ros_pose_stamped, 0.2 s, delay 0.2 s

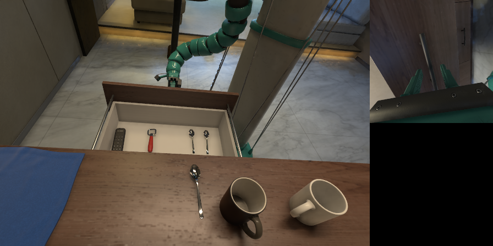R 350 -215 97, 66 67 -34, -24 -25 -94, 45. Camera 877 277 704, -55 -40 -73, -69 72 12
pose: {position: {x: 0.3495, y: -0.2150, z: 0.0969}, orientation: {x: -0.759, y: 0.309, z: -0.218, w: 0.530}}
gripper: {position: 0.0448}

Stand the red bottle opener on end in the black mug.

pose: {position: {x: 0.3500, y: -0.2326, z: 0.1641}, orientation: {x: -0.816, y: 0.225, z: -0.206, w: 0.490}}
